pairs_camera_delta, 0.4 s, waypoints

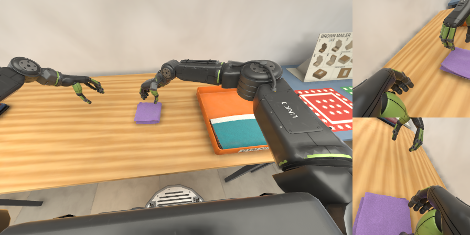R -141 -96 627, -11 63 76, -90 -39 20, 51, tips 15 14 124, 21 80 125, 4 80 125, -12 80 121, -28 82 109. L -400 -106 580, 23 64 73, -44 74 -51, 62, tips 15 -9 125, 21 -85 126, 4 -85 125, -13 -86 122, -27 -84 110. Base. Head -5 52. Camera 527, 0 -61 -79

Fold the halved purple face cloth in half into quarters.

R: position x=-30 y=+4 z=+16 rotation rx=+0.0 ry=+8.1 rz=+7.6 grip=-1 thumb thumb_x=+0 thumb_y=+1 thumb_z=+0 index index_x=+0 index_y=+0 index_z=+0 middle middle_x=+0 middle_y=-1 middle_z=+0 ring ring_x=+0 ring_y=+0 ring_z=+0 little little_x=+0 little_y=+0 little_z=+0 | L: position x=+0 y=+0 z=+0 thumb thumb_x=+0 thumb_y=+0 thumb_z=+0 index index_x=+0 index_y=+0 index_z=+0 middle middle_x=+0 middle_y=+0 middle_z=+0 ring ring_x=+0 ring_y=+0 ring_z=+0 little little_x=-1 little_y=-4 little_z=-2 | base forward=+0 left=+0 turn_left=+0.0
